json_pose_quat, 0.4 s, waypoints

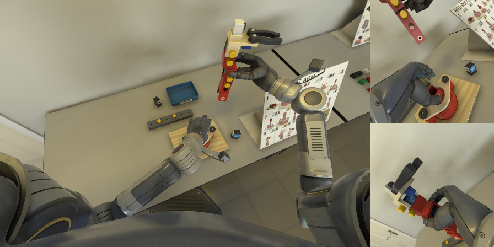R 498 -132 1095, 2 100 1, 100 -2 -1, 42, tips 16 14 124, 24 72 125, 6 72 126, -10 43 56, -22 42 51. L 380 -69 861, 27 -18 -94, -93 19 -31, 52, tips 15 -13 125, 24 -81 126, 7 -80 125, -10 -40 66, -21 -39 59. Base. Head 2 61. Camera 98 1 1440, 48 2 -87, 3 -100 0
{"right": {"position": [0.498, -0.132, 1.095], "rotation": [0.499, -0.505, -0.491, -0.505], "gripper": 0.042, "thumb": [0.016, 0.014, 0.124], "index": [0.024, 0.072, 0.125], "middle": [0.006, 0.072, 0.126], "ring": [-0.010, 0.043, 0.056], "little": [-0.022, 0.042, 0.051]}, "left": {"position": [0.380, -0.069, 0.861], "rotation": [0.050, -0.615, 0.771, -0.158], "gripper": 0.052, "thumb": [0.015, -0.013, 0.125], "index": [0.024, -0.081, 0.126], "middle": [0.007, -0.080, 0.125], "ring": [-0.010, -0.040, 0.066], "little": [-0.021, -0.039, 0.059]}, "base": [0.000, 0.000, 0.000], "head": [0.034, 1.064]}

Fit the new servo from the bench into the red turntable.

{"right": {"position": [0.498, -0.132, 1.096], "gripper": 0.027, "thumb": [0.021, 0.054, 0.113], "index": [0.022, 0.052, 0.120], "middle": [0.005, 0.054, 0.119], "ring": [-0.010, 0.043, 0.055]}, "left": {"position": [0.403, -0.166, 0.837], "rotation": [0.017, -0.681, 0.728, -0.076]}}
